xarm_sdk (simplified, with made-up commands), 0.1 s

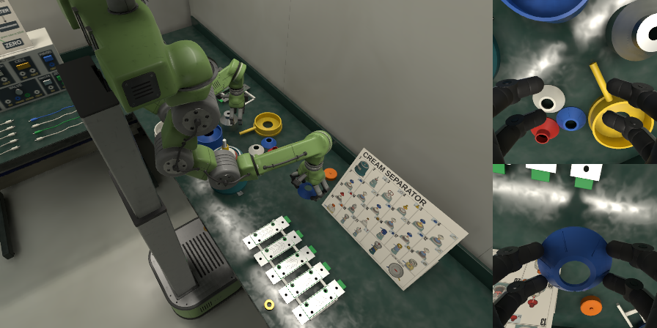R 416 -320 939, 1 0 -100, -17 99 0, 56, tips 19 -36 136, 18 37 136, -18 36 137, -18 -37 136. L 423 176 930, -1 0 -100, 64 77 0, 57, tips 18 36 137, 18 -37 137, -18 -37 137, -18 37 137. Base. Camera -136 -773 1919, 34 54 -77, 83 -55 -2
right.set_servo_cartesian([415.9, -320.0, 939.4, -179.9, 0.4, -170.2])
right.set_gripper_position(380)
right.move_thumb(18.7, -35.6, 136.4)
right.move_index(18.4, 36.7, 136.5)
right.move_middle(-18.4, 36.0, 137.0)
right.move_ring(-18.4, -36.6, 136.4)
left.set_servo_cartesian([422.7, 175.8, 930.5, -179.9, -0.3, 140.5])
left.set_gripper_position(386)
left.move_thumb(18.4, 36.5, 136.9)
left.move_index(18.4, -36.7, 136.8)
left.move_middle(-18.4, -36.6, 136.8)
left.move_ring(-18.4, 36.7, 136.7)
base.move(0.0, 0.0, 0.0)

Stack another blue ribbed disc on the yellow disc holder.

right.set_servo_cartesian([417.0, -293.4, 956.5, -180.1, 0.0, -167.5])
right.set_gripper_position(279)
right.move_thumb(18.5, -30.5, 134.8)
right.move_index(18.4, 26.8, 134.5)
right.move_middle(-18.4, 27.1, 135.0)
right.move_ring(-18.4, -26.8, 134.5)
left.set_servo_cartesian([422.7, 175.8, 930.6, -179.9, -0.3, 140.5])
left.move_thumb(18.4, 36.6, 136.5)
left.move_index(18.4, -37.0, 136.6)
left.move_middle(-18.4, -36.9, 136.3)
left.move_ring(-18.4, 37.0, 136.5)
base.move(-0.1, 0.2, 0.0)
